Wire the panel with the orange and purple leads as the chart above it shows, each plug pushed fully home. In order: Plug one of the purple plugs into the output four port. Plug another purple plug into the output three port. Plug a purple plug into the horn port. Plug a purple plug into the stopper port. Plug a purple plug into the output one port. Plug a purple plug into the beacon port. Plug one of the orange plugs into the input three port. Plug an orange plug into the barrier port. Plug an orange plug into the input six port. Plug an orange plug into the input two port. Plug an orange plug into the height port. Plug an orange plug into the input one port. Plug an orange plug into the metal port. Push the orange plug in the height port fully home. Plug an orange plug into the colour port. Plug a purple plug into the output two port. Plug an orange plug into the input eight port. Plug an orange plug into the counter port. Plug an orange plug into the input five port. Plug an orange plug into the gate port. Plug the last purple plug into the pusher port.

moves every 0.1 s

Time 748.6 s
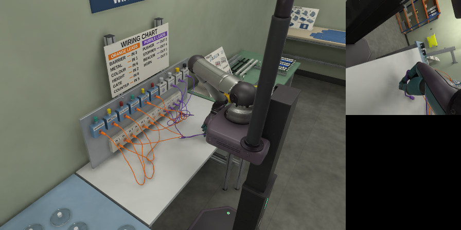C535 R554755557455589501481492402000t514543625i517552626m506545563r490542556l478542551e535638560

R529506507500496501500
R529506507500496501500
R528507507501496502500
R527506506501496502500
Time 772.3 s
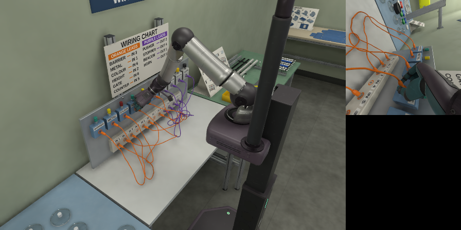C535 R452703553453582533442500419002t518535624i516558625m507545563r490542556l478541551e513589514

R497500504
R498499503
R501499502
R502498501
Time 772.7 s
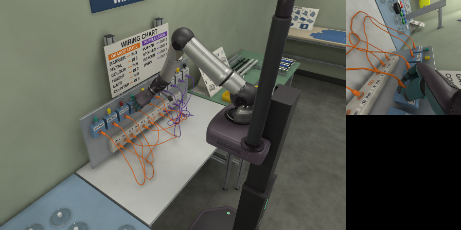C535 R452704553453582534442500419002t517535624i516558625m507545563r490543556l478541551e513589514

hold
hold
hold
Rt499512496i502487495
Rt501500500i500499500
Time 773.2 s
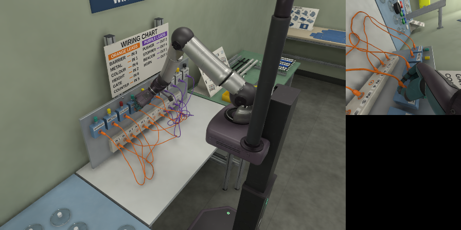C535 R452703553453582534441500419003t516534624i516558625m507545563r490543556l478541551e513588514

Rt500498500i500502500
Rt500496500i500504500
hold
hold
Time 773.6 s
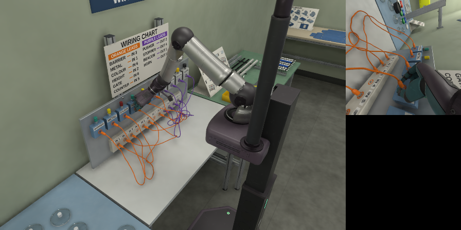C535 R452703554453581534441500419009t517530624i516562625m507545563r490543556l478541551e513588514

Rt499500500i499502500m500499503r500498502l500499502
Rt499500500i499502500r500499504l500499503
Rm500499507r500497505l501497504
R502499499r500499506l501499505
R506495497m500500503
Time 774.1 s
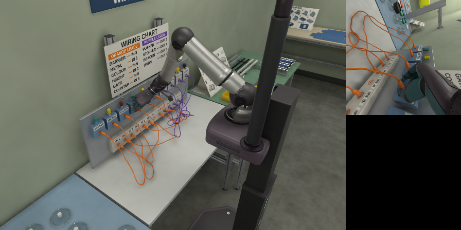C535 R452703554453581534441500419009t516530624i515564625m507544569r490540561l479539555e513588514

R511488492t499499501m500500502r500500504l500500503
R518482485501500500500m500500502
R525479477r500500502l500500502
R530482467503501498500m499500502
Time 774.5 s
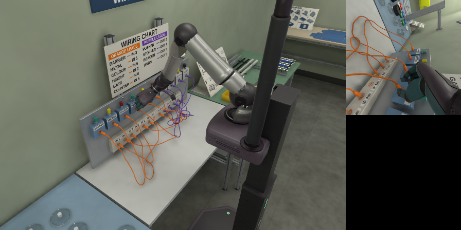C535 R457699549453581535441500419010t515529625i515564625m507544571r490540565l479539559e517582511

R533488455506501496500m499500502
R534497445508502494500m500500502
R534505438510502493500m500500502e514477456
R528516437510502492500
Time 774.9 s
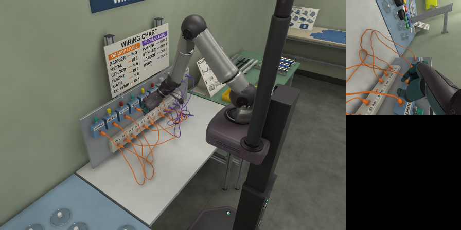C535 R468696533458580542440510421010t515529625i515564625m506543573r490540566l479539559e524572499

R518528441511501492500
R506540448511501492500
R496551457510501492500
R486555467509502493500
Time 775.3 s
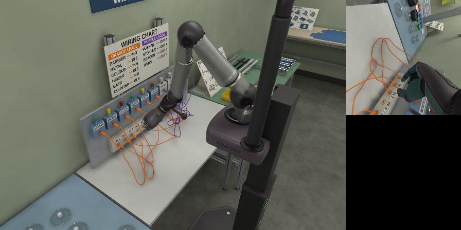C535 R472708515466578553440526424010t515529625i515564625m506543574r490540566l479539559e517576483

R477554476508501494500
R471547489506501496500
R467538504
R466529519502501499500e478533509
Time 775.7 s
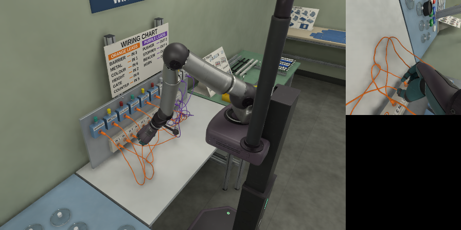C535 R463725509471575559441535427010t515529625i515564625m506543574r490540566l479539559e505592474

R466521528
R467515531
R469511529
R472510527
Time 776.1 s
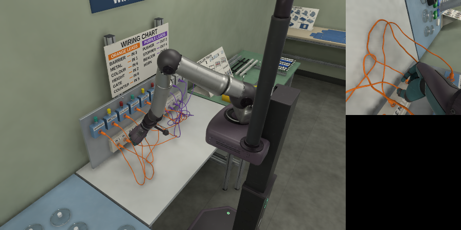C535 R451732519472575560441536428010t515529625i515564625m506543574r490540566l479539559e499600482

R475510523
R478510521
R480510517
R485508513
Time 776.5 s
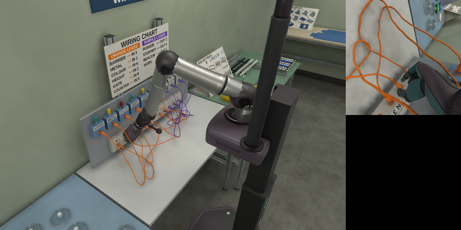C535 R442736526472575560441536428010t515529625i515564625m506543574r490540566l479539559e497605491

hold
hold
hold
hold
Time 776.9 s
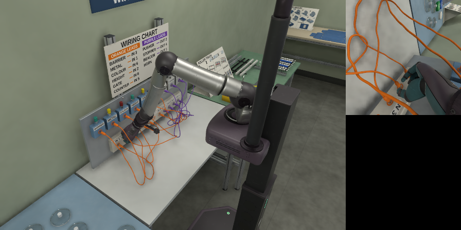C535 R440737528472575560441536428010t515529625i515564625m506543574r490540566l479539559e497607494

R498506502
R495513505
R492518507
R492517508
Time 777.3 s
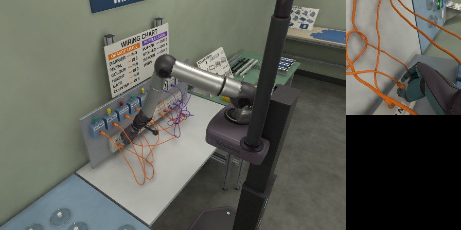C535 R438742529472575560441536428010t515529625i515564625m506543574r490540566l479539559e496611495

R495511506500499501500
hold
R501501501
R502500500500500500500
hold
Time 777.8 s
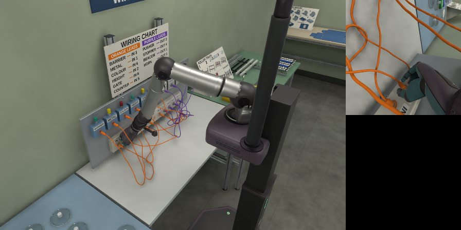C535 R436744531471575560441536427010t515529625i515564625m506543574r490540566l479539559e495614497

hold
Rt500506500i501495500
hold
Rt500506500i500495500
Rt500501499i500495500
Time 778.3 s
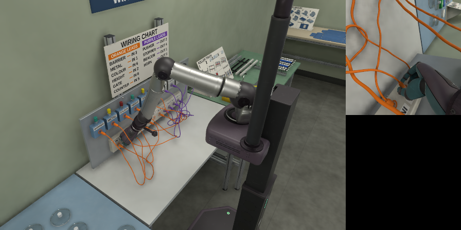C535 R437744531471575560441536427004t515533625i516560626m506543574r490540566l479539559e495614497

Rt501507498i501494498
Rt502516494i503485494m500500497r500500498l500500498
Rt502526490i504478490r500500497l501500497
Rt503527489i504477489m500500497
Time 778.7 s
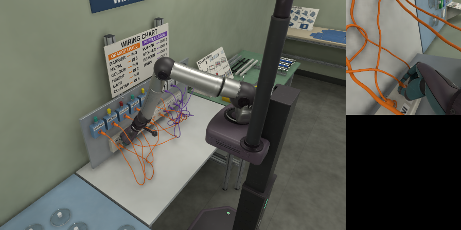C535 R436744531471575560441536427001t515535624i516558625m506544572r490540563l479539557e495614497

Ri504477489m500500497r500500497l501501497
Rt503525490m500500497r500500497
Rm500500497l500500498
Rm500500497r500500497l500500498
hold
Rm500500497r500501497l500501498
hold
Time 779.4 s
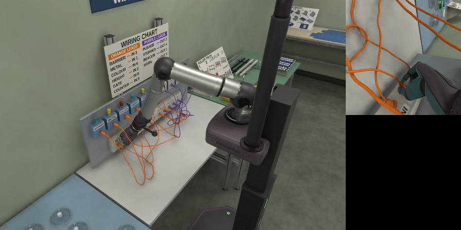C535 R437744531471575560441536427001t515535624i516558625m506544566r490541558l479540553e495614497

R501498501m500500497l500501498
R500497502r499501499
R499498503
R498499504m500501499r499501499l500501499
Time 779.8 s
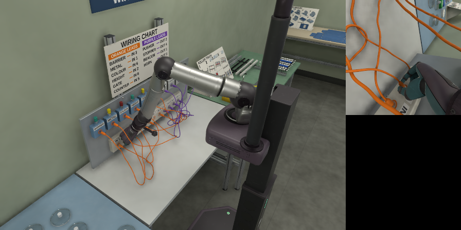C535 R436744531472575560441536427001t515535624i516558625m506544564r490542557l478541551e495614498

R497499504
R496498504
R495497504
R496496505
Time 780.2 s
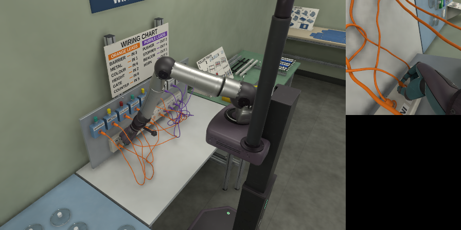C535 R436744531472575560442536427002t517535624i516558625m506545563r490542556l478542551e495614499

R496497505
R497498506
hold
R496498505
R498499503t499525489r500501500
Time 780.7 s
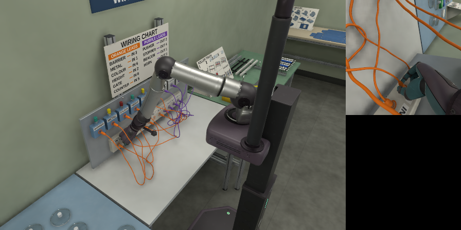C535 R436744531472575560442536427002t517535624i516558625m506545563r490542556l478542551e495614499

R501499502
R501500501
hold
R500499502
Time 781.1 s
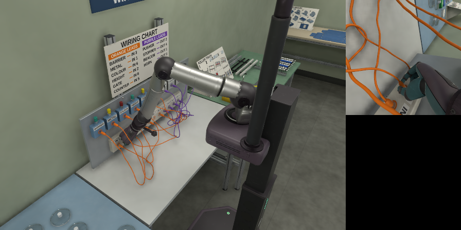C535 R436744531472575560441536427002t516535624i516559625m506545563r490543556l478542551e495614498

hold
hold
Rt500513496i502488496
Rt500499500i500499500
Rt500498500i500502500
Rt500496500i500504500
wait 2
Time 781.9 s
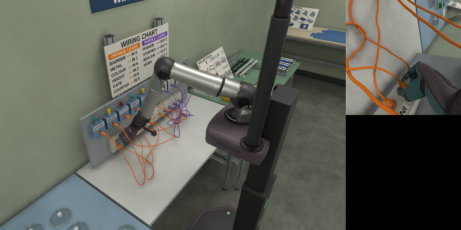C535 R436744531471575560441536427008t516531624i516562625m506545563r490543556l478542551e495614498

Rt500498500m500500502r500499502l500499501
Rm500501504r500500504l501497503
Ri499501500m500500505r500499504l500499504
R502498499t499499500m500497506r500497504l500499503
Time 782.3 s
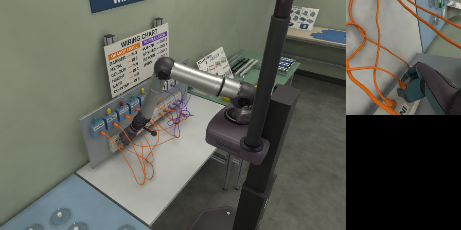C535 R436744531471575560441536427010t516530624i515564625m507545567r490542560l478540554e495614498

R505494498m500498506r500498504l501499506
R509487495r500498504
R514481491m500501503r500500502
R520477486m500500502r500500502
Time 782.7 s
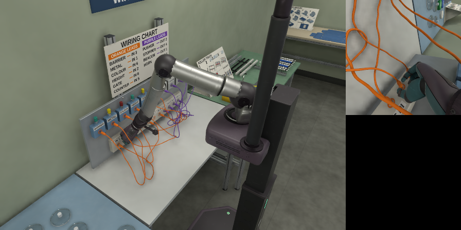C535 R438740529471575560441536427010t515529624i515564625m507543573r490540564l479539559e496611496

R526476480
R532476474r500500502
R538477467
R545478461
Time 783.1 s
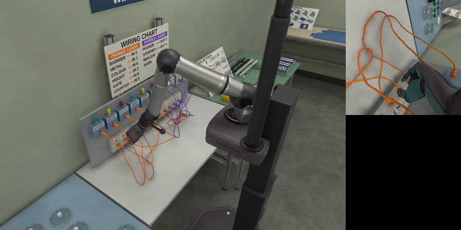C535 R449732520471575560441536427010t515529624i515564625m507543574r490540566l479539559e499601486

R549476458
R551472458499500501500e521470455
R549465461497500503500
R546458466495500504500
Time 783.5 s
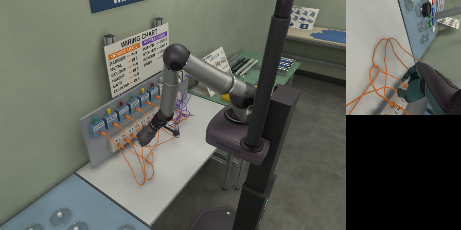C535 R466722506469575558441533426010t515529624i515564625m507543574r490540566l479539559e506591471

R540452472493501505500
R534448478492500506500
R526451484492500506500
R519461489494500505500
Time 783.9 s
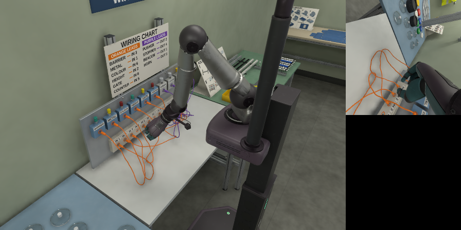C535 R477705498464578552439522424010t515529624i515564625m507543574r490540566l479539559e520574471

R512474493496500503500
R506487496
hold
hold
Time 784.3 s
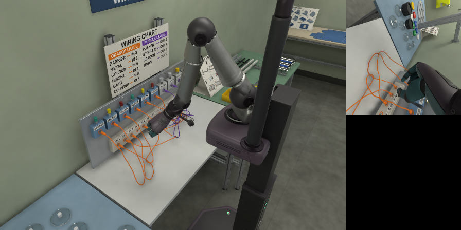C535 R479701496463578550439519423010t515529624i515564625m507543574r490540566l479539559e527569473

hold
hold
hold
hold
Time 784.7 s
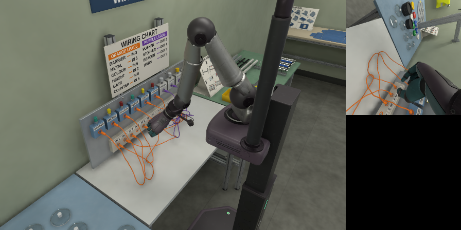C535 R479701497463579550439519423010t515529624i515564625m507543574r490540566l479539559e527568473

hold
hold
hold
hold
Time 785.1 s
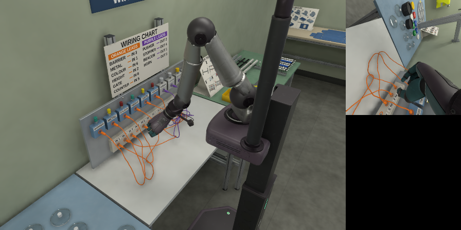C535 R479701497463579550439519423010t515529624i515564625m507543574r490540566l479539559e527568473

done
